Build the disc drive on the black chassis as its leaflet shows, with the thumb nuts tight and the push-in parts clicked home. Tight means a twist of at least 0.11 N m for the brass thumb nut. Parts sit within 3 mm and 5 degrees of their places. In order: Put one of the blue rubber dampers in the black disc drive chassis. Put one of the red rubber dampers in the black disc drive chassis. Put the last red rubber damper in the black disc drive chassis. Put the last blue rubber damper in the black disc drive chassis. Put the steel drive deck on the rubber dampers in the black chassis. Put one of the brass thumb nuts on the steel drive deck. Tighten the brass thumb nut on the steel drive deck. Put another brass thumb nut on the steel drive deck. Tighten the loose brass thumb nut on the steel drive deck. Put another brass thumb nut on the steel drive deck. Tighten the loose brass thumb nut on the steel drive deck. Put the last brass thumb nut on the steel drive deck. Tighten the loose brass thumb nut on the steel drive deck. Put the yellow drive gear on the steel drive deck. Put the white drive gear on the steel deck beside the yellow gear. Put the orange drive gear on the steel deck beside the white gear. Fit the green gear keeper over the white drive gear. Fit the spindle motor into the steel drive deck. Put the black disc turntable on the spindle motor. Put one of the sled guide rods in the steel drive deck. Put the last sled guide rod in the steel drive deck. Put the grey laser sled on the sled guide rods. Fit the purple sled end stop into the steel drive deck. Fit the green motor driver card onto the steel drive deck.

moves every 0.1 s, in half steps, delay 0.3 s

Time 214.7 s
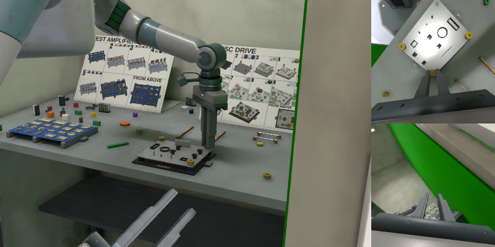C519 R501579405564454561569569479030e437547311 L519615557499600500467500594019e447523592

L500498498498660500500
L500498498498660500500
L500498498498658498500
L500498498498658498500e517470508
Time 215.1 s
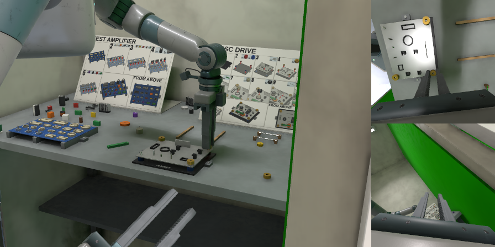C519 R501579405564454561569569479030e437547311 L519615557499600500550500587019e449518593

L500496498500658498500
L500496500500660498500
L500496500500650500500
L500496500500636500500
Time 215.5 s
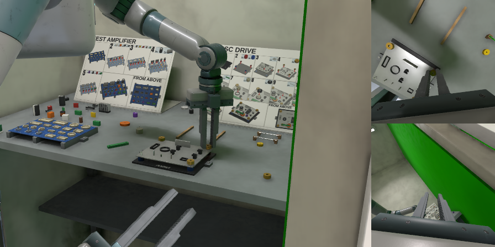C519 R501579405564454561569569479030e437547311 L519616557499600500600501508019e453513595

L500496500500622500500
L500496500498616498500
L500496498498614498500
L500496498498612500500
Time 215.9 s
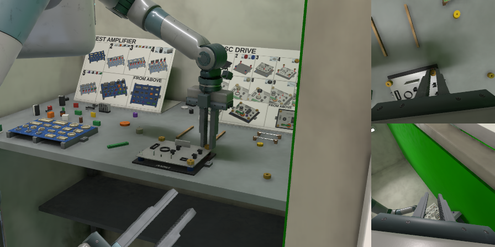C519 R501579405564454561569569479030e437547311 L519616557499600500580501441018e454511595

L498498498500612500500e518478502
L498498498500610500500
L498498498500602500500
L498498498500586500500
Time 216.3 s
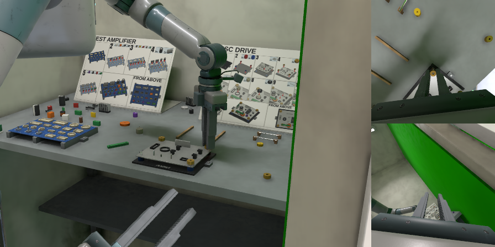C519 R501579405564454561569569479030e437547311 L520615557500600500531500405019e456508596

L498498500500562500500
hold
L498498500500516500500
hold
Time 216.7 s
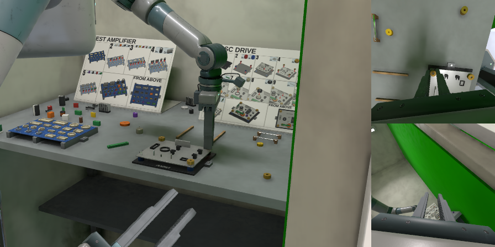C519 R501579405564454561569569479030e437547311 L520615557499600500476500403019e458505596

hold
hold
L498498500500500500515
L498498500500500500509
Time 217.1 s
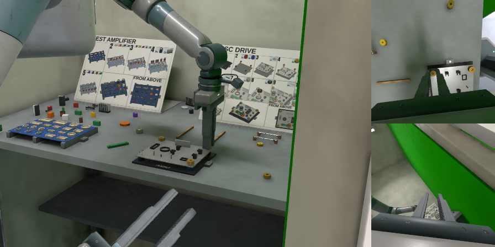C519 R501579405564454561569569479030e437547311 L520615557499600500461500408019e459505596

hold
hold
hold
hold
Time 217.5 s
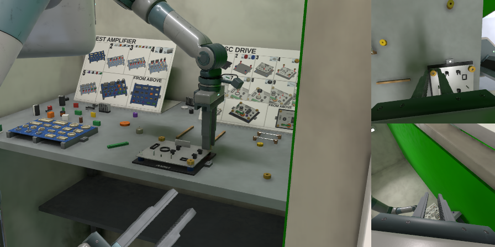C519 R501579405564454561569569479030e437547311 L520615557499600500461500408028e459504596

L498498498500472500500
L498498498500440500500
L498498498500408500500
L498498500502390500500
L498498500502388500500
L500498500502398500500
